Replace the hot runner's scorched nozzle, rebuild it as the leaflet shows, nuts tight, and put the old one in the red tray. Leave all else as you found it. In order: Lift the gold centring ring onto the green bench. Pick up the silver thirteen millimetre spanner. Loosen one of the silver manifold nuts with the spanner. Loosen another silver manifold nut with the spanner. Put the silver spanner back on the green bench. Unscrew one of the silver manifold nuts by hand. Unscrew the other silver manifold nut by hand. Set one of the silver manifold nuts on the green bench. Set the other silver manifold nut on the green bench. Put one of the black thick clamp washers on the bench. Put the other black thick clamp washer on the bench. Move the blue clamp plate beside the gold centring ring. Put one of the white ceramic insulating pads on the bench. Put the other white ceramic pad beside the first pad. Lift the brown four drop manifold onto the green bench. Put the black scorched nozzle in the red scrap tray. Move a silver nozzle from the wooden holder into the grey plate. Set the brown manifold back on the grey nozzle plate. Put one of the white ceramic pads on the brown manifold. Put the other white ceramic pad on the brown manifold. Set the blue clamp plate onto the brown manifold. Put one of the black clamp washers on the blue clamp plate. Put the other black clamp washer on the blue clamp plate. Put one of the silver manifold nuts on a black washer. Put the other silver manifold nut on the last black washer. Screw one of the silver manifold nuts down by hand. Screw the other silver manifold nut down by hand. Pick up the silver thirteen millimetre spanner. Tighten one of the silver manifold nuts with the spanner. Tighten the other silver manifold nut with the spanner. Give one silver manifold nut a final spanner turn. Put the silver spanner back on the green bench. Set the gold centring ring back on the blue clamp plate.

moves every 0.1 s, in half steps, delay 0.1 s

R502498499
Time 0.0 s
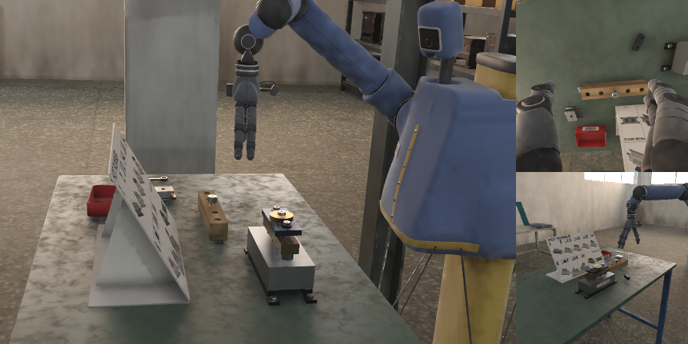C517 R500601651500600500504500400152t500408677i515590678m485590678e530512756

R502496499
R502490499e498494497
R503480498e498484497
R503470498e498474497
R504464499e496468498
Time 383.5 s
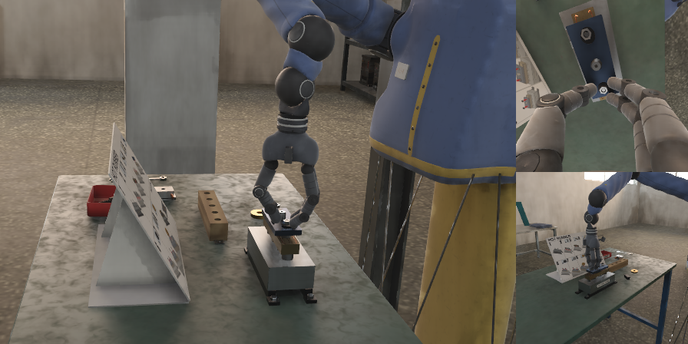C517 R524612554500600500600500496016t500480677i515518678m485518678e499479650

R503496498500396500500
R504496499498394501500e533460487
R503498500498394501500
R504498499500390500500
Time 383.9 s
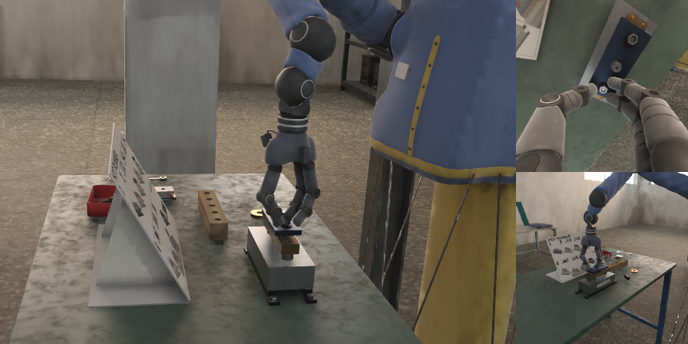C517 R524612553500600500576500565016t500480677i515518678m485518678e506470647

R504498499500392500500e542462483
R503496498500392500500
R504496499500392500500
R504496502500392500500
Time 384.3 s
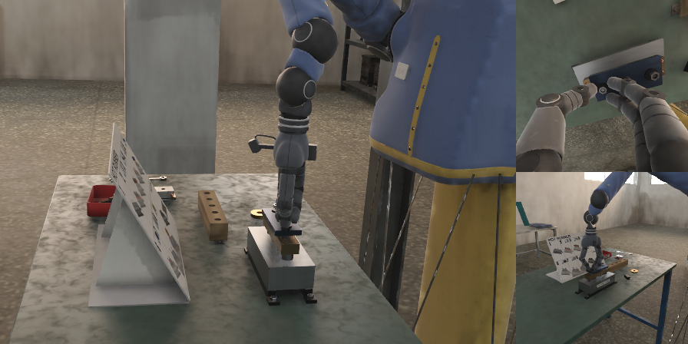C517 R525613553500600501506499600016t500480677i515518678m485518678e515461644

R504498502500392500500e547466482
R504498502500392500500
R504498502500394500500
R502498503499404498500e518488494
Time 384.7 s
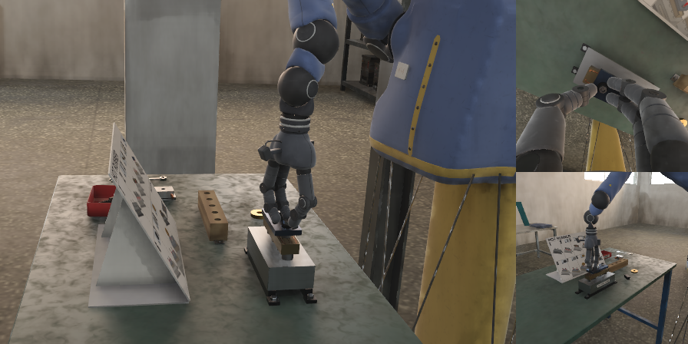C517 R525612553500600501433499574016t500480677i515518678m485518678e526453639

R502496503499410498500e500500500
R500498503500412500500e490506503
R501500504500412500500e500502497
R502500503500424500500t500505500i500495500m500495500e493506500
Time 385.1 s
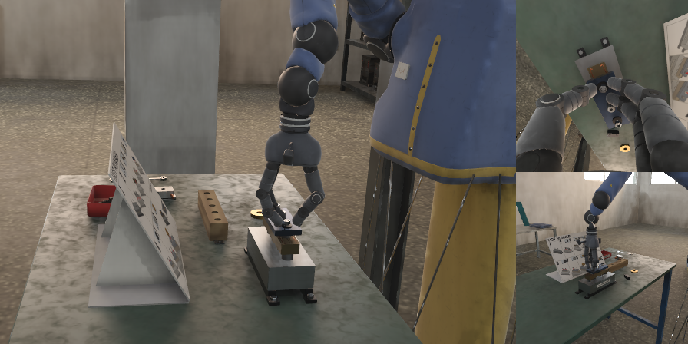C517 R525613554500600500401500516016t500480677i515518678m485518678e529451639

R504498502500456500500
R503498500500486500500t500505500i500495500m500495500
Rt500505500i500495500m500494500
Rt500505500i500495500m500495500
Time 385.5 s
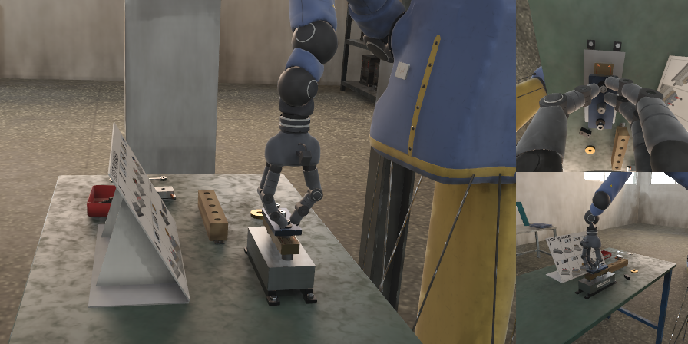C517 R525613554500600500402500480007t500484677i515514678m485514678e528451639

Rt500499500i500495500m500494500
R500498500498514501500t500502499i500499499m500499499
R500498500500552500500t500506497i500497498m500498498
R502498499500590500500t500510496i500496497m500496497
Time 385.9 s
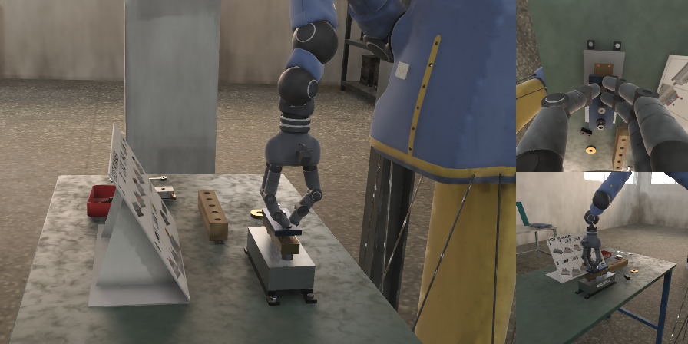C517 R525613554500600500401500484001t500485677i515510678m485509678e528451639

R499498498500606500500t500510496i500494498m500495498
R499498498500608500500
R499498498500608500500i500495498
R500498500500610500500
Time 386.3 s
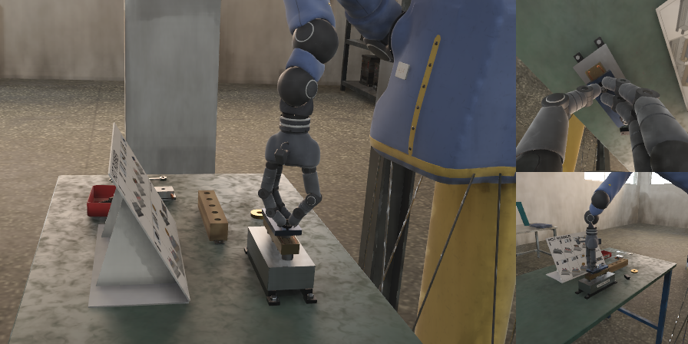C517 R525613553500600500410500543000t500487676i515509678m485508677e517458643

R500498500500610500500
R500500500500608500500e462546509
R498500501501608502500
R498500501501608502500t500505498i500498499m500497499
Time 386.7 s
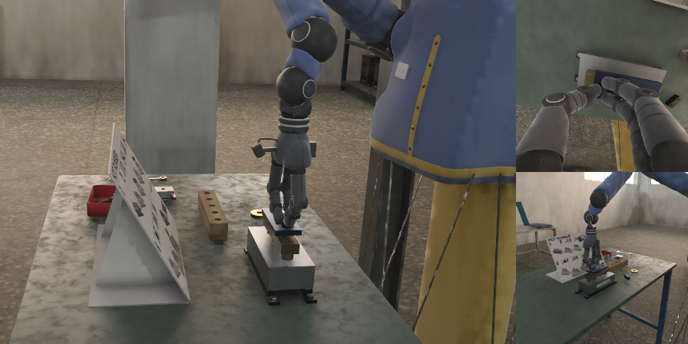C517 R525612553501600500477500597000t500487676i515509677m485509678e508467647

R500500503500610500500
R500500503500608500500t500506498m500495498e467548510
R500500503500604500500t500507497i500498499m500494497
R502500503500604500500t500508497i500497499m500492497
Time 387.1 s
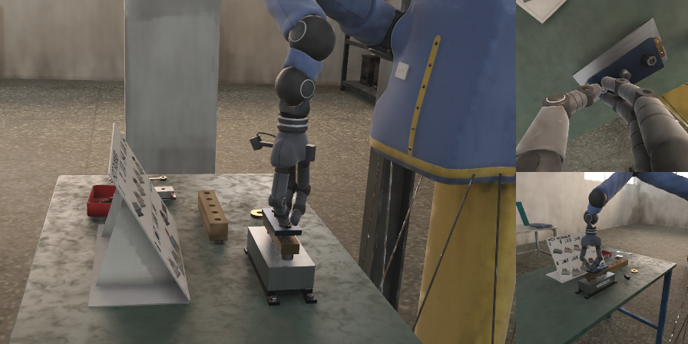C517 R524612553500600500553500585000t500488676i515508677m485510678e500477649

R502500503500604500500e477546502
R502500503500604500500
R502500503500604500500
R502500503500604500500m500490495e483544500
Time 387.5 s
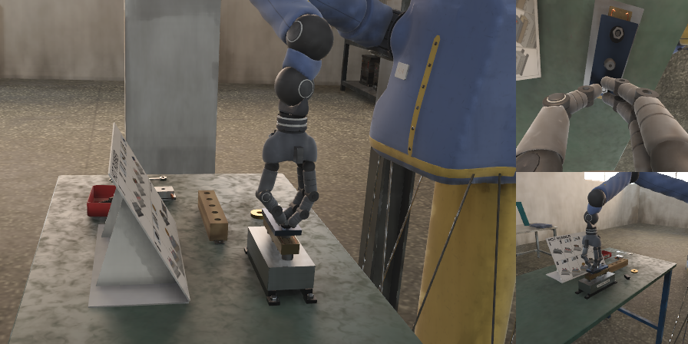C517 R524612554500600499597500525000t500489676i515507677m485511679e495486651

R504500502503604500500
R504500502502604499500i500497499m500492496
R506500501500604500500e486544501
R504502502500602500500
